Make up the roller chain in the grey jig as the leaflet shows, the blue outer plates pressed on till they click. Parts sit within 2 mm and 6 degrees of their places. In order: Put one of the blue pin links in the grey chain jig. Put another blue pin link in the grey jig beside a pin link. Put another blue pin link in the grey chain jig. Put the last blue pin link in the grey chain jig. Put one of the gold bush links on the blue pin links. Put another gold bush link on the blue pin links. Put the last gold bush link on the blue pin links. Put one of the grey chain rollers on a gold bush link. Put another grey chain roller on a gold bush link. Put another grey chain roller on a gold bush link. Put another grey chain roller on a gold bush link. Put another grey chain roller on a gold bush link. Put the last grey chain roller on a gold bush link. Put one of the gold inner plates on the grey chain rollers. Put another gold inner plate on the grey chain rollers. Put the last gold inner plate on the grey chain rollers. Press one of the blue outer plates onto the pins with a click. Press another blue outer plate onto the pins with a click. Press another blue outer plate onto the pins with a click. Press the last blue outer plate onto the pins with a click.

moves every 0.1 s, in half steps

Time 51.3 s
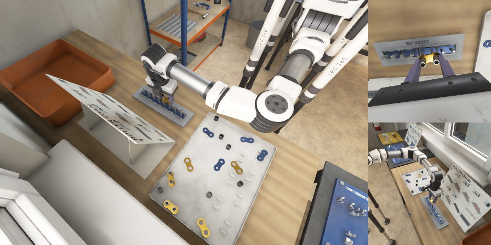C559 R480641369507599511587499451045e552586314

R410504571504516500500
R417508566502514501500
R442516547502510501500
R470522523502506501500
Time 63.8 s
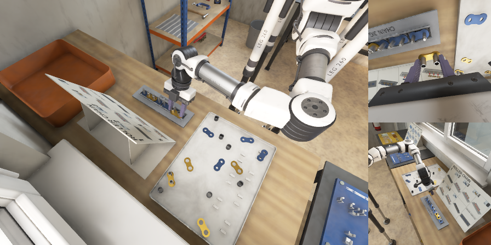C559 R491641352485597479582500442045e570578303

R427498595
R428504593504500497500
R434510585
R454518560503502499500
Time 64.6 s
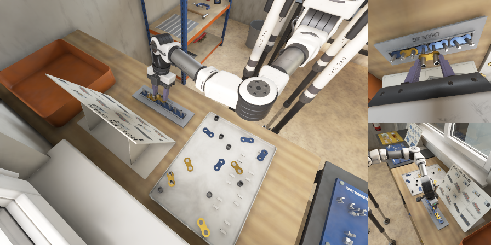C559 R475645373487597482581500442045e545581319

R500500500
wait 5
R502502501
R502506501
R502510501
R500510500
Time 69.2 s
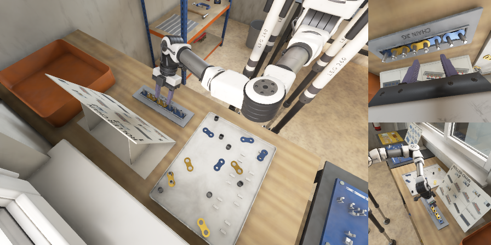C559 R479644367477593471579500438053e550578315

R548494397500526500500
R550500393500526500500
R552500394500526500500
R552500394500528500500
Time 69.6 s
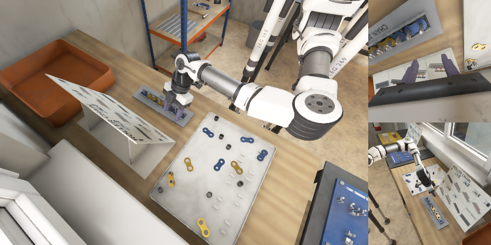C559 R489643345471593476565501424058e574575301

R550502393500528500500
R545502390500526500500e615490477
R535500388498526499500e601492486
R524500387498528499500
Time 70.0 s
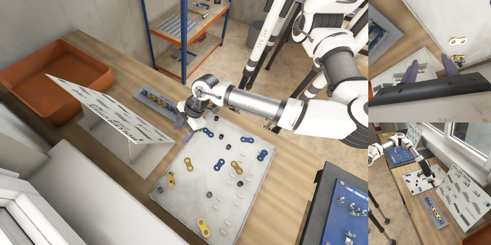C559 R498643323467593482549501413058e598572296

R509500386500528500500
R492500384500526500500
R473500390500526500500e503510499
R457504400500528500500e478518500
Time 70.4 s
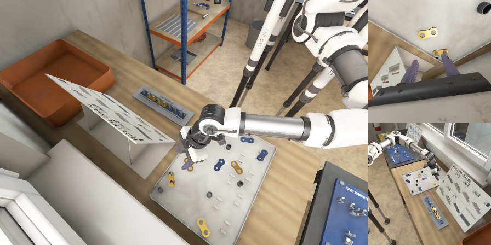C559 R496643299464593489532501405058e605571296

R458516427500522500500e470524501
R476526463498512499500
R493530492498506499500
R500518500
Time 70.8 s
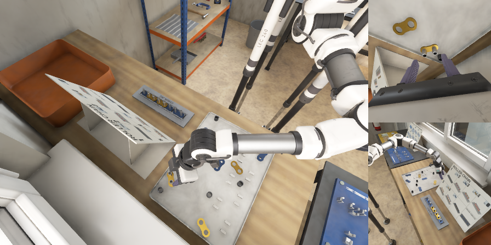C559 R491648289464593493521501402058e601576296

R500508500
hold
hold
hold
hold
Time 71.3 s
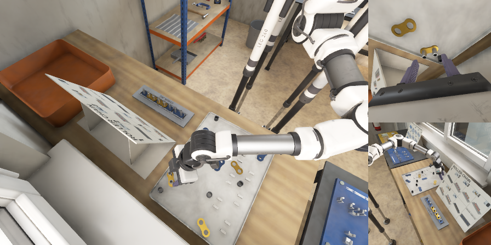C559 R491649289464593493521501402058e601576296

hold
R490502497
R479504496500498500500
R483510498
R494516499
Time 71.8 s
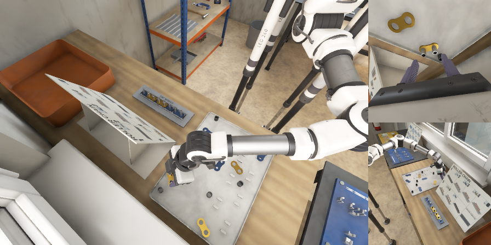C559 R488650289464593493522501402058e598577296

R500526500
R500530500
R501528498
R501522498
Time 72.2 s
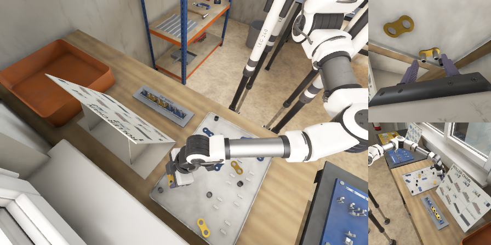C559 R488655289464593493522501402058e597580296

R500514500
R499508502
hold
hold
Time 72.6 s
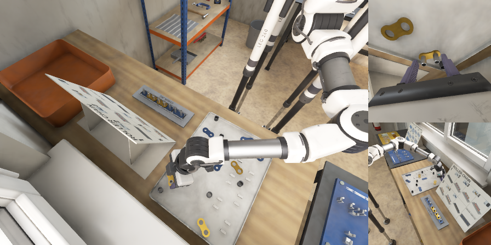C559 R488657289464593493522501402058e597581297

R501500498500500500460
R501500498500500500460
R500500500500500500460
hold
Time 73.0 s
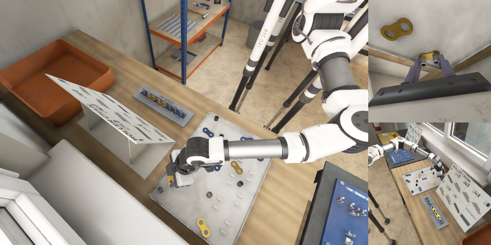C559 R488657289464593493522501402045e597581297

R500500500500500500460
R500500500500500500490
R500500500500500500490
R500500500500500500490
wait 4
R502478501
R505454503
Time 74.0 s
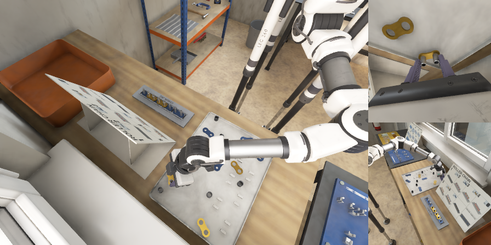C559 R488655289464593492522501402045e597580296

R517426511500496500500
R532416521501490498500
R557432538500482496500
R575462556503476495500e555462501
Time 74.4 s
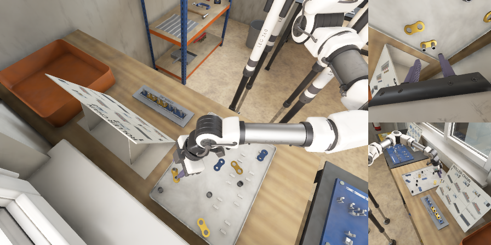C559 R497640295466593489531500405042e604570296

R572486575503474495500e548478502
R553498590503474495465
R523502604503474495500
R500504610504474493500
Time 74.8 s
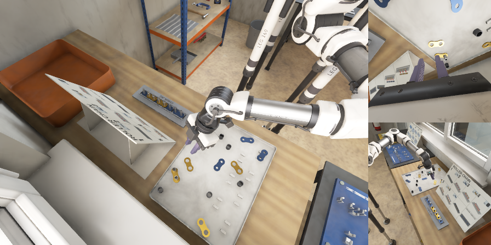C559 R506639313472595485548500412021e609566296

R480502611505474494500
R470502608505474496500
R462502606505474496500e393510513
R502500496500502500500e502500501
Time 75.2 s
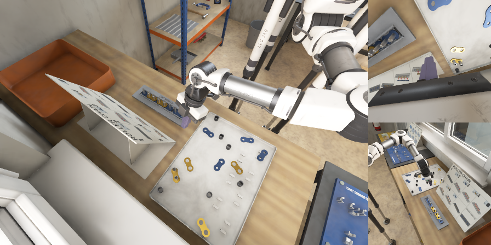C559 R500639335478596483562500422000e590566297

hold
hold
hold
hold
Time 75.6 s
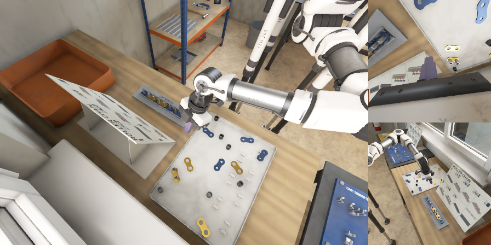C559 R503639327476596483557500418000e596565296

R496504482500504500540
R492510462501510498540
R487518442503518495540
R481522427503524495540
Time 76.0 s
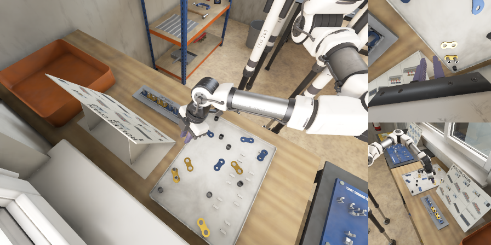C559 R501642318477596487550500413025e597566296

R478524415503528495540
R477526412504530493500
R478526415504528493500
R479522422503526495500
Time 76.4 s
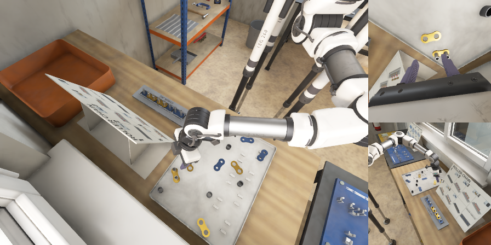C559 R496647301479598494531501405058e596570296

R485516441500520496500
R491510464499512497500
R495504484
R497502492500502500500
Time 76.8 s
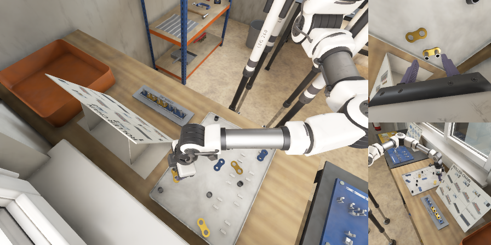C559 R494649294480598496524501403058e594572296

hold
hold
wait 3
R500508496500498500500
R497518492497496501500
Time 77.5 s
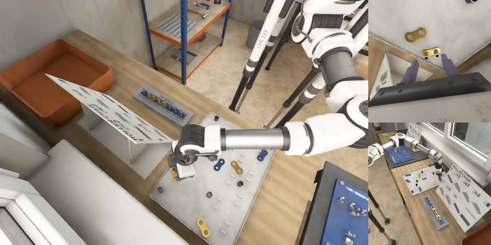C559 R494650293480598496524501403058e594572296

R495528493
R494530495500498500500
R495528497
R496522498
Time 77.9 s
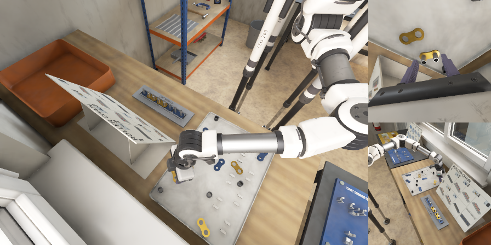C559 R493656292480598495526500403058e592575297

R496514498
R498506499
hold
R500500500500500500460
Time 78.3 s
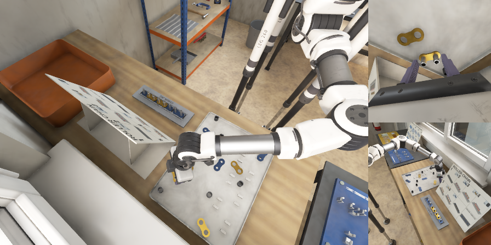C559 R493657292480598495525500403058e591577297

R500500500500500500460
R500500500500500500460
R500500500500500500460
R500500500500500500490
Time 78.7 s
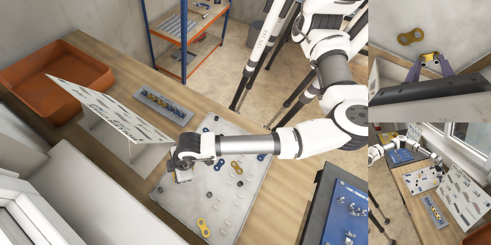C559 R493657292480598495526500403045e591577297

R500500500500500500490
R500500500500500500490
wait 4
R504480502
R511458505
R524432510500496500500
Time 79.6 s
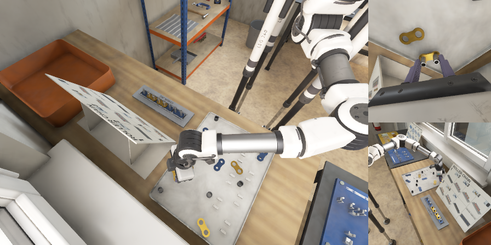C559 R493654292480598495526500403045e593574297

R538420522501492498500e545458496
R558432536502484496500e553456498
R569456553502478496500e554458500
R562480576503476495500e542472501
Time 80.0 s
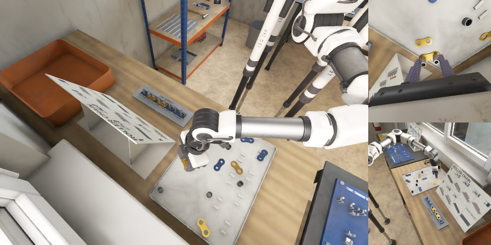C559 R504641300482598493536500407045e603565296

R542492593503476495500
R515500604504474493500
R490502607504474493500
R472502604505476496500
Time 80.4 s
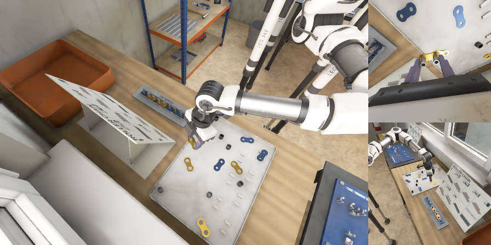C559 R509639320488599492552500415045e600562297

R462502602505476496500
R454500600505476496500
R449500600505474496500
R450500598504474497500
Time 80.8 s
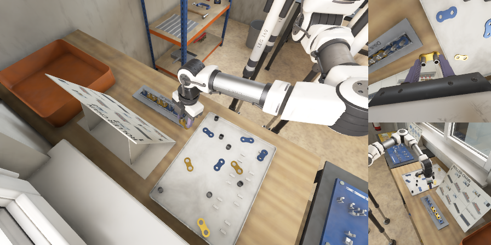C559 R500640340493599493566500425045e581562300

R451502596504476497500
R452508594505476498500
R456514587505478498500
R469520561504484497500
